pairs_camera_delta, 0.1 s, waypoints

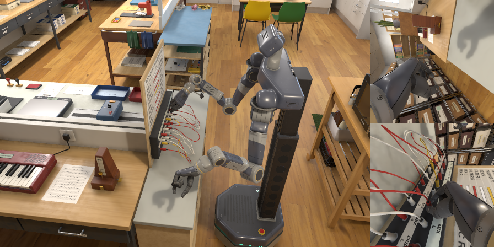R -83 -90 1840, -69 51 51, -12 61 -79, 1, tips 17 35 124, 16 57 125, 6 45 63, -10 42 56, -22 41 51. L -28 308 1293, -32 94 -6, 89 28 -37, 13, tips 15 -27 125, 15 -67 125, 6 -43 74, -10 -40 66, -22 -39 59. Base. Camera 1222, -1 -79 -61

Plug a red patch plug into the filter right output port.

R: position x=-6 y=-1 z=+3 rotation rx=+0.1 ry=+0.1 rz=+0.5 grip=-1 thumb thumb_x=+0 thumb_y=-1 thumb_z=+0 index index_x=+0 index_y=+1 index_z=+0 middle middle_x=+0 middle_y=-1 middle_z=+1 ring ring_x=+1 ring_y=-1 ring_z=+0 little little_x=+1 little_y=-1 little_z=+0 | L: position x=+0 y=+0 z=+0 rotation rx=-0.2 ry=+0.1 rz=+0.3 grip=-1 thumb thumb_x=+0 thumb_y=-1 thumb_z=+0 index index_x=+0 index_y=+0 index_z=+0 middle middle_x=+0 middle_y=+1 middle_z=-1 ring ring_x=+0 ring_y=+0 ring_z=-1 little little_x=+0 little_y=+0 little_z=+0 | base forward=+0 left=+0 turn_left=+0.0
